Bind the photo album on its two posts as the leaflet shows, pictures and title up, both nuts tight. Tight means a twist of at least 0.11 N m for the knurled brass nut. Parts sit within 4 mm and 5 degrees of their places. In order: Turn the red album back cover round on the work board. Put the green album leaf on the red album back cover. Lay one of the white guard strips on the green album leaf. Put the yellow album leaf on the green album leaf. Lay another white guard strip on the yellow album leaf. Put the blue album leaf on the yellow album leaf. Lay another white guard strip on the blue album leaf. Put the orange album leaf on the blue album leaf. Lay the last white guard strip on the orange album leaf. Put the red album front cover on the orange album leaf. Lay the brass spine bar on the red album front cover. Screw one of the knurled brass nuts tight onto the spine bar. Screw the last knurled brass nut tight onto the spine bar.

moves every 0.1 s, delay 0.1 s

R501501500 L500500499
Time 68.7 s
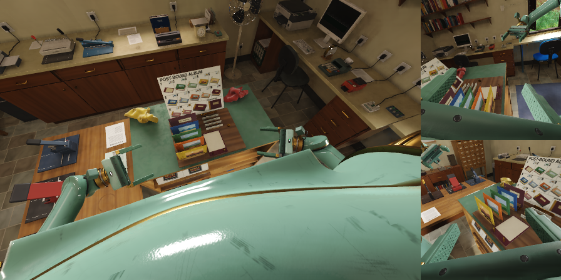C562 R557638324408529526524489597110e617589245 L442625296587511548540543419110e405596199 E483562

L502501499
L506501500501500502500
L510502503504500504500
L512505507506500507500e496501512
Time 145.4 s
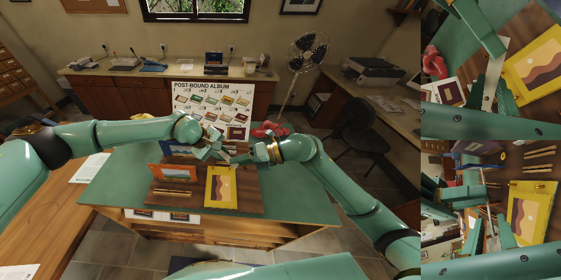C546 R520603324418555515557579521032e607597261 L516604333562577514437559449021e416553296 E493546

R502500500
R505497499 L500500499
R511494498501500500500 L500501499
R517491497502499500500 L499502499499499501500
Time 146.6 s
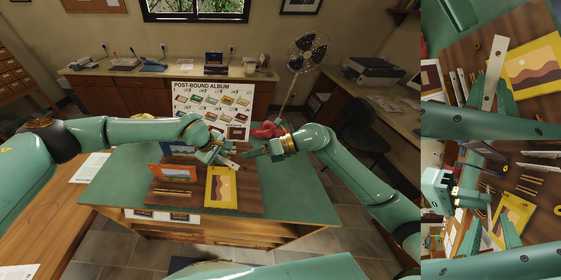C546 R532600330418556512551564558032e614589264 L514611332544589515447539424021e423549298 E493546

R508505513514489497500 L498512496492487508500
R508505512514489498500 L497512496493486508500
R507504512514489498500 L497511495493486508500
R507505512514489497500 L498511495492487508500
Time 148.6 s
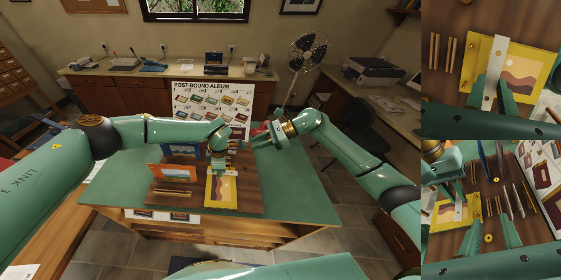C546 R543606348421561506508500600032e612581277 L511624327508600499493499400021e442550300 E493546

L500503516
L500504519500500498500
L500505518
L500505515
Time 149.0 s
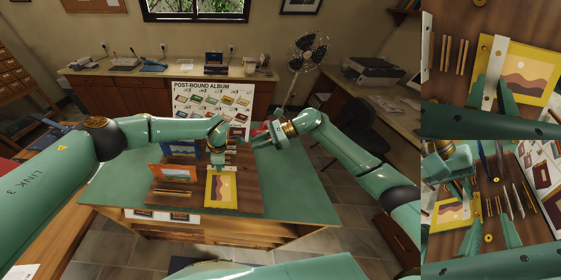C546 R543606348421561506508500600032e612581277 L511625334510599499493499400021e445552300 E493546

L501505509
L501506504
L500508501
L500510500
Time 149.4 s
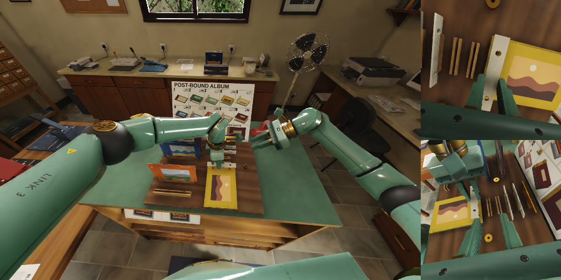C546 R543606348421561506508500600032e612581277 L511627338511599499493500400021e447553299 E493546

L500512500
L500512500
L500509500
L499506500
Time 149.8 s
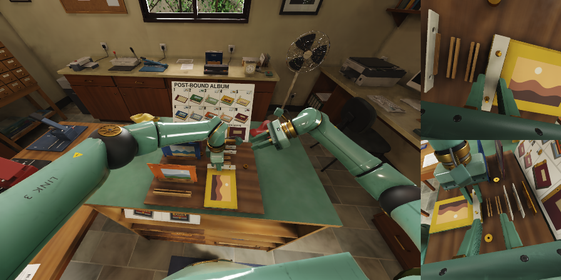C546 R543606348421561506508500600032e612581277 L511631338511599499493500400021e449556298 E493546

hold
hold
hold
L500501499500500500514
L500501499500500500505
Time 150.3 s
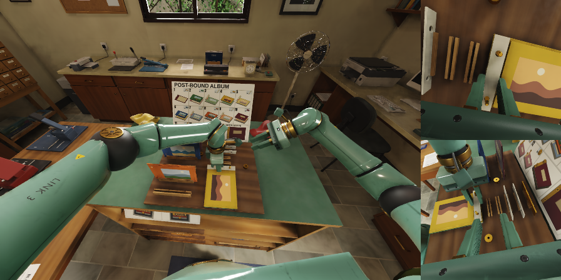C546 R543606348421561506508500600032e612581277 L511632338511599499493500400021e449556298 E493546

hold
L500500500
hold
hold
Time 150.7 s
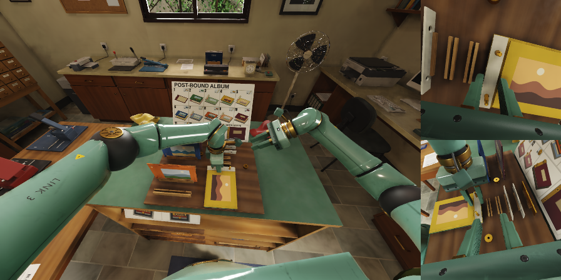C546 R543606348421561506508500600032e612581277 L511632338511599499493500400026e449556298 E493546

L500498500
L500494500
L500485500500500499500
L500474500500501497500
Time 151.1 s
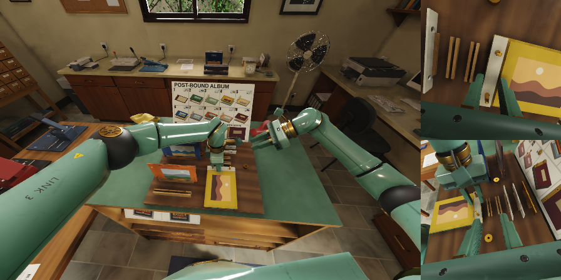C546 R543606348421561506508500600032e612581277 L511630338511599499493500400026e447554299 E493546

L499464500500501494500
L498457500499500490500
R497501500 L496454500499500487500
R492501500 L494453500499500485500
